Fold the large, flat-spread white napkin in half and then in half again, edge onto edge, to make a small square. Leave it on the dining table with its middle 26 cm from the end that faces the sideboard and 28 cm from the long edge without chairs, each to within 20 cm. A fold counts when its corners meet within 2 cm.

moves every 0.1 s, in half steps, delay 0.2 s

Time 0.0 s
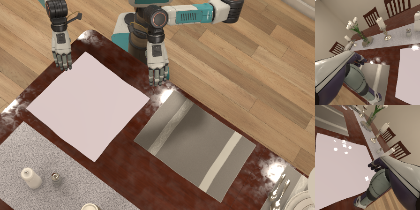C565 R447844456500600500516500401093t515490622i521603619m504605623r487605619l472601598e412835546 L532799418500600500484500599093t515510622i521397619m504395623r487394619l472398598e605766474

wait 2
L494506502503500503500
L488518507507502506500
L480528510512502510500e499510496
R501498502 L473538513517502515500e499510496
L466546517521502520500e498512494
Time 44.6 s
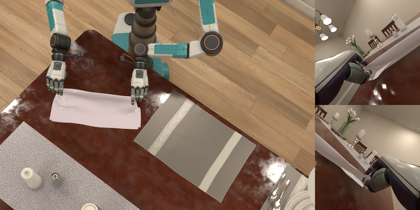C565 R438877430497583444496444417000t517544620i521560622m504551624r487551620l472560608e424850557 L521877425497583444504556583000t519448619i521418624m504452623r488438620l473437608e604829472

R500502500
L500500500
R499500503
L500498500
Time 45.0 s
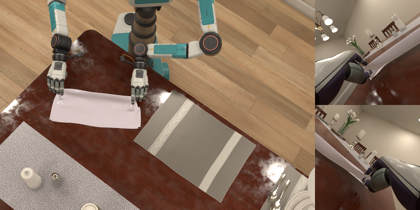C565 R438879430497582443496443418000t517544620i521560622m504551624r487551620l472560608e426852558 L522879426497582443504557582000t519448619i521418624m504452623r488438620l473437608e604830473

hold
hold
R502498499 L501500502
hold
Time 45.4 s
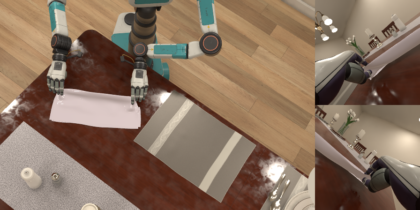C565 R438879431497582443496443418000t517544620i521560622m504551624r487551620l472560608e426852559 L522879426497582443504557582000t519448619i521418624m504452623r488438620l473437608e604830473

hold
hold
R500498500 L500498500
R500490494506500500500 L502490493504500500500
R499480485513500499500 L501480487513500499500
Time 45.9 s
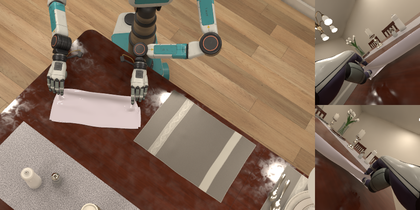C565 R438879430497582443496443418000t517544620i521560622m504551624r487551620l472560608e426852558 L522879426497582443504557582000t519448619i521418624m504452623r488438620l473437608e604830473

R497470475519498499500 L500470478521498498500
R497464469525498499500 L498464473525498499500
R498458462532498499500 L497458465530500499500e501452485
R499454458532500499500 L499456460532500499500
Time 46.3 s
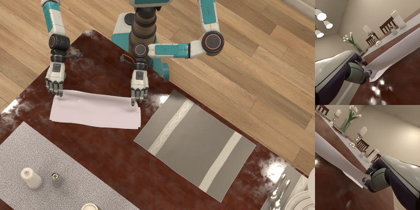C565 R438874427498588453496452412000t517544620i521560622m504551624r487551620l472560608e419846552 L521874423498588453504547588000t519448619i521418624m504452623r488438620l473437608e605827472

R498454456532500500500 L499454460532498499500
R500458455532498499500 L498456460532498499500
R499460453533498498500 L497458458532500499500
R497462454534498500500 L497464458533500498500
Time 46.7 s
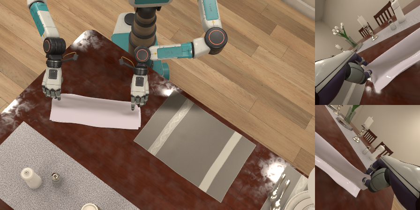C565 R437865418499597476497476403000t517544620i521560622m504551624r487551620l472560608e408825532 L521865414499597475503525597000t519448619i521418624m504452623r488438620l473437608e604817469

R496466461532498500500 L499468464533498498500
R497472469532500499500 L499474475532498500500e469470493
R500480478530500499500 L499482485528498500500
R503486486525498499500 L501488491525498499500
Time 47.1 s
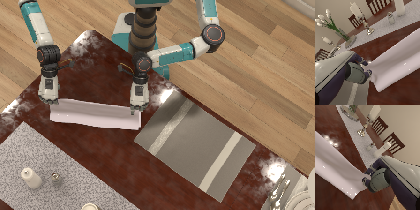C565 R437858409500600501498501400000t517544620i521560622m504551624r487551620l472560608e407794511 L521858407500600501503499600000t519448619i521418624m504452623r488438620l473437608e598810466

R502492493519498499500 L500494496520498501500
R499496498515500499500 L500494500513500501500
R501500504511500500500 L500500506510500498500
R502504510509500501500 L501504508508500499500
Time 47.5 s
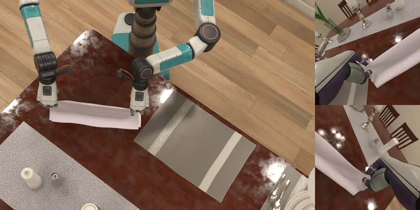C565 R437856407500598519499519402000t517544620i521560622m504551624r487551620l472560608e415779498 L521856406500598519502481598000t519448619i521418624m504452623r488438620l473437608e592807466

R501510515506500500500 L501510515508500499500
R501512519506500500500 L503514518508500499500
R500514522506500500500 L502516523506500500500
R502516523506500500500 L500516523504500500500
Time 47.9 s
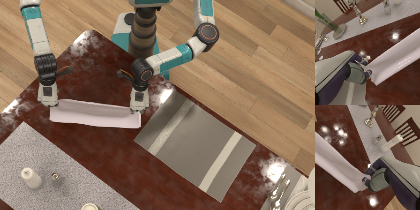C565 R437858410501597525499525403000t517544620i521560622m504551624r487551620l472560608e416778496 L521857408501597526502474597000t519448619i521418624m504452623r488438620l473437608e591807466

R503518525 L500516523
R500518523 L502518523503500501500
R500518523502500499500 L502518523
R502516523 L500518523502500499500
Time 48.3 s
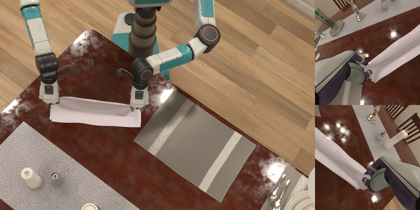C565 R437861415501596529499529404000t517544620i521560622m504551624r487551620l472560608e415780498 L521861413500596529502471596000t519448619i521418624m504452623r488438620l473437608e593810466

R500518523 L502518523
R500520523 L502518521
R502520521498500501500 L502520521498500501500
R501520519 L502522521
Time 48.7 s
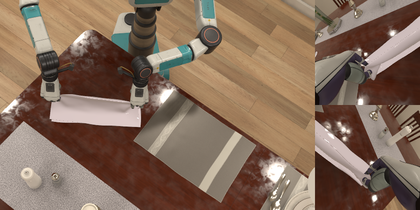C565 R438866420501596529499529404000t517544620i521560622m504551624r487551620l472560608e412783501 L521866418501596530502470596000t519448619i521418624m504452623r488438620l473437608e595812467

R501520519498500501500 L501520519496500500500e511504502
R500518517496500500500 L500516517
R501512515496500500500 L501512513498500501500
R502508510 L502510510498500501500
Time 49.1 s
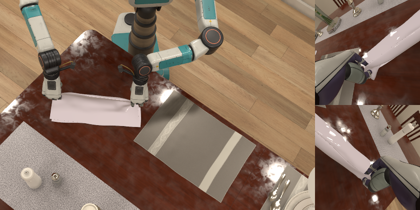C565 R438870424500596528499528404000t517544620i521560622m504551624r487551620l472560608e410787505 L521870422501596527502473596000t519448619i521418624m504452623r488438620l473437608e598815467

hold
hold
hold
hold
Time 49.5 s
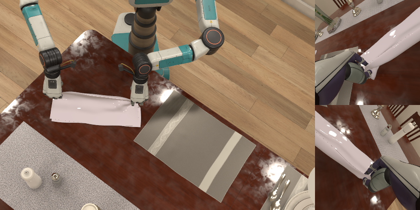C565 R438872425500596526499526404000t517544620i521560622m504551624r487551620l472560608e409791508 L522872424500596526502474596000t519448619i521418624m504452623r488438620l473437608e599816468

hold
R498488490492500501500 L498486488491498499500
R497474475485500499500 L497472475485498499500
R499460464478500500500 L498460467478500500500
R499452458473500502500 L499452458473500502500
R499450453470500501500 L499450453470500501500
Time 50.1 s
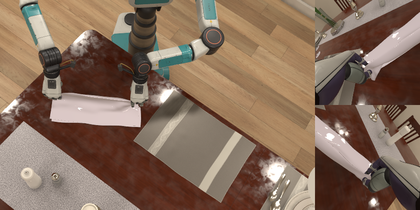C565 R438869422500598521499521402000t517544620i521560622m504551624r487551620l472560608e408792509 L521870421500598521501479598000t519448619i521418624m504452623r488438620l473437608e599814467

R499450453470500499500 L499452453468500501500
R500448455468498500500 L499450458468500500500
R499450460468498501500 L498450462468500500500e501474497
R497454465472500500500 L497454465472500500500
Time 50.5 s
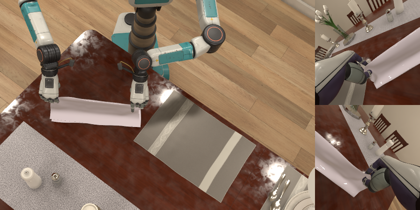C565 R437859412500600499499499400000t517544620i521560622m504551624r487551620l472560608e407794512 L521859410500600499501501600000t519448619i521418624m504452623r488438620l473437608e599810467

R497462469477500500500 L499462470479500502500
R496472474485500501500 L496472474485500501500
R500482477492500501500 L497482475492500501500
R499490481496500500500 L499490481496500500500
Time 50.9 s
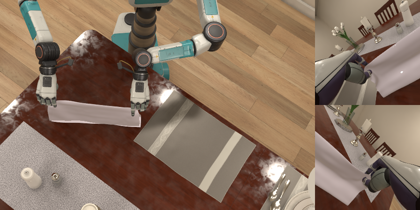C565 R437849402500598478499478402000t517544620i521560622m504551624r487551620l472560608e407796513 L520849401500598478501522598000t519448619i521418624m504452623r488438620l473437608e599805466

R499494485 L499494487
L500496494
hold
R500498500
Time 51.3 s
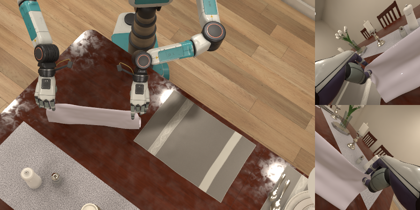C565 R437846398500597475499475403000t517544620i521560622m504551624r487551620l472560608e408790509 L520846397500597474501526597000t519448619i521418624m504452623r488438620l473437608e597805466

hold
hold
hold
L501500502
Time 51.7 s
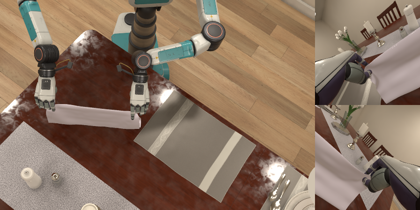C565 R437846397500597474499474403000t517544620i521560622m504551624r487551620l472560608e408789509 L520846396500597474501526597000t519448619i521418624m504452623r488438620l473437608e597805466

hold
hold
hold
hold
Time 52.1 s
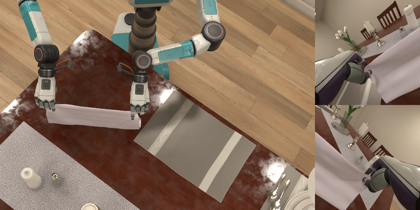C565 R437846397500597474499474403000t517544620i521560622m504551624r487551620l472560608e408789509 L520846396500597474501526597000t519448619i521418624m504452623r488438620l473437608e597805466

hold
hold
R501508508 L501506508
R500516517 L502516516
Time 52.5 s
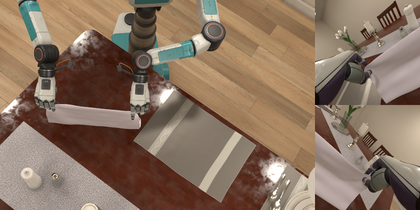C565 R437846397500597474499474403000t517544620i521560622m504551624r487551620l472560608e408789509 L520846396500597474501526597000t519448619i521418624m504452623r488438620l473437608e597805466

R500522523498500501500 L502522523498500501500
R502524527496500500500 L500524528496500501500
R501530532494500500500e490576540 L502528533494500500500e512514504
R501532536494500500500e496580545 L503534535494500500500e512514504
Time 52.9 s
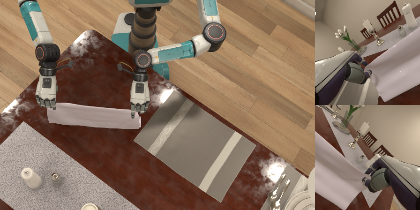C565 R437850401500596474499474404000t517544620i521560622m504551624r487551620l472560608e407795512 L520850400500596473501527596000t519448619i521418624m504452623r488438620l473437608e599807466

R502534540491500499500 L502534538492500501500
R502532538487500501500 L502532540489500500500
R502532538487500501500 L502530540487500499500
R504532539487500499500 L504532539487500499500
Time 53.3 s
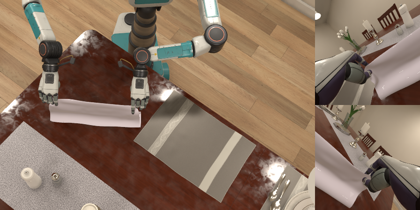C565 R437857409500594467499467406000t517544620i521560622m504551624r487551620l472560608e406813522 L521857408499594467501533594000t519448619i521418624m504452623r488438620l473437608e602811467

R506534538487500499500 L505536536487500501500
R507534536487500501500 L507536534487500501500e505526507
R508536533485500501500 L509536535487500499500e505524507
R509538535485500499500 L509536535485500499500e503528507
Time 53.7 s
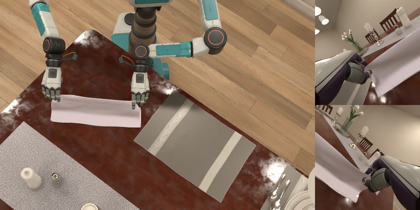C565 R438865417500591458499458409000t517544620i521560622m504551624r487551620l472560608e410830535 L522865416499591458501542591000t519448619i521418624m504452623r488438620l473437608e604817469

R509538535487500499500 L507538536485500501500e501530508
R507536534487500501500 L507536534487500501500
R503532529489500500500 L504532528489500500500
R502528523491500499500 L502528523491498499500
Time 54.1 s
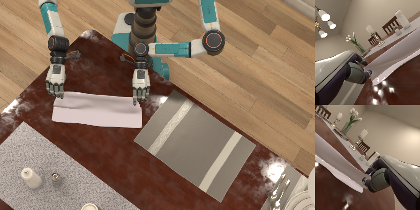C565 R440873424500586448499448414000t517544620i521560622m504551624r487551620l472560608e417843547 L523873423499585448501552585000t519448619i521418624m504452623r488438620l473437608e605823470

R501524515494500500500 L499524515
R500518511 L499516509497500499500
L500508506
hold
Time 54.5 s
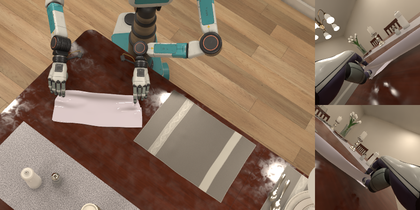C565 R440878428500582443499443418000t517544620i521560622m504551624r487551620l472560608e424850555 L524878427500583444501556583000t519448619i521418624m504452623r488438620l473437608e604829472

R500500500
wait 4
Rt499502498i500500501m500498498r500502500l500502500 L499500498498500501500t497501500i500501500m500501499r500499500l500499500
R499500498t498492501i500506501m499509500r500511501l500508500 L501502497t496513502i500503500m500490501r500494500l500495500
Rt498480502i500513501m500518500r500519501l499513500 Lt496527503i500506499m500475502r500490500l500490500
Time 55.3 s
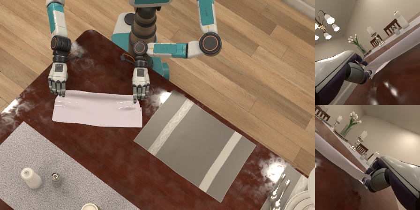C565 R440879429500582443499443418000t517544620i521560622m504551624r487551620l472560608e424851556 L524879428500582443501557582000t519448619i521418624m504452623r488438620l473437608e603830473

Rt498477502i500514500m500521500r500523501l500512500 L500500500t496530503m500473502r500490500l500491500
R500500500i500509500r500513499l501508500 Lt498521501i500503500m501483499r500492500l500492499
Rm500508499l501505499 Lm501494498l500495499
Lt500503500
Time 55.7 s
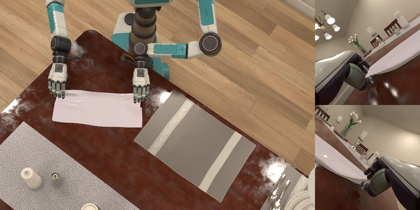C565 R440879428499582443499443418020t515532621i521569624m504563624r487566621l471571608e424851556 L524880427500582442501558582022t516466621i521423623m503435625r488430620l473429608e603830473

R501498504m500502500 L501498502m500500499
R502494510 L499494509
R500492517 L500490517502500499500
R500486522504500500500 L502486521506500500500e503488497
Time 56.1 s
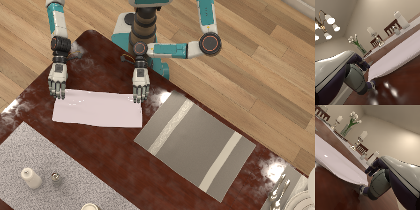C565 R440879428500582443499443418040t515520621i521575623m504575623r487575620l472577607e424851556 L524880427500582442501558582040t515480622i520425623m504424623r488424620l473423607e603830473

R500480523511500500500 L500480523511500500500
R500474522515500501500 L500474522515500501500
R500470517515500501500 L500472517517500500500
R501480508510500498500 L502480510
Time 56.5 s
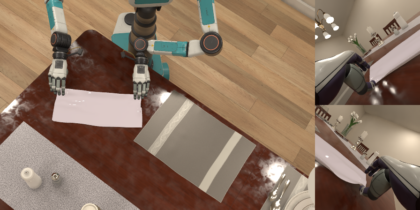C565 R440877433499584446499446416040t515520622i521575623m504575623r487575620l472577607e422847559 L524877432500584446501554584040t515480622i520425623m504425623r488424620l473423607e604828472

hold
hold
hold
R500490500501492504500t500499501i500501500m500501500r500501500l500501500 L499490498502506499500t500501500r500499500l500499500
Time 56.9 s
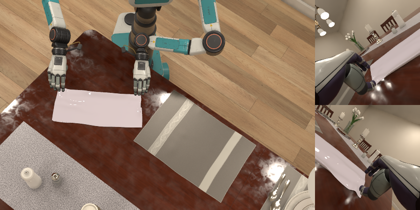C565 R440873435500588453499453412040t515520622i521575623m504575623r487575620l472577607e418840558 L524873435500588453501547588040t515480622i520425623m504425623r488424620l473423607e606826472

R500480500504486505500t500495501i500505500m500504500r500505500l500504499 L499480498505514496500t500504500i501496499m500496500r500496500l500495499
R503472497506480504500t500492500i500508500m500508500r500508500l500507498 L497472499506522493500t500508500i501493499m500493500r500493500l500492498e523458493
R506466493507474506500t500490500i500510500m500510500r500510500l500509498 L494466500506528493500t500510500i500490500m500490500r500490500l500491498
R509466484509468507500t500490500i500509500m500510500r500510500l500508498e461406455 L488466496508532493500t500510500i500491500m500490500r500490500l499492498
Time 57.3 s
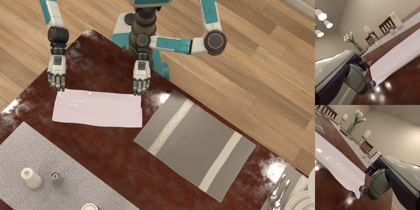C565 R440872435500589454503454411042t515519622i521576623m504576623r487576620l472578607e414834557 L524872434499589454504546589041t515480622i521424623m504424623r488424620l473423607e607824472

R513468478510468509500m500506500e469414452 L483468494510536492500t500507500i500494500
R517470476507468508500l500503499e478426444 L478470493510536492500l500497499
R522474472509466507500e487454443 L476472492508534493500
R524478467509466507500e493478443 L471478492507536491500
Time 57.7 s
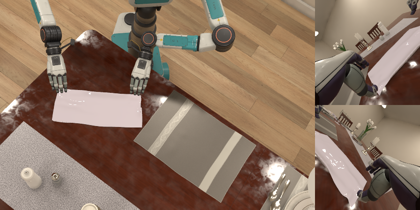C565 R442864432505592461527461412066t515507622i521588623m504588623r487589620l472589604e406814548 L521864434494592461530539587065t515493622i521412623m504412623r488411620l472411604e613813471

R528482466507466508500e498492439 L467482493507536491500
R532486466508466510500e500490434 L466486494508534493500
R533490464510466509500e504484426 L463490493510534492500
R533494464509466507500 L460494492510536492500
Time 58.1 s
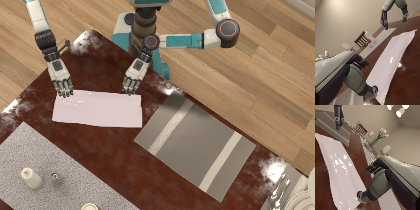C565 R447859426509595469551469420068t515506622i521588623m504589623r487590620l472590604e404808535 L514859432491594468555531577068t515494622i521411623m504411623r488411620l472410604e614803470

R535498463509466507500 L456498491510536492500
R537502462507468508500 L456502491509534490500
R537504462507468508500e528442410 L454504492508534493500e473474496
R536510465510466509500e535440407 L455508494508536493500e438454496
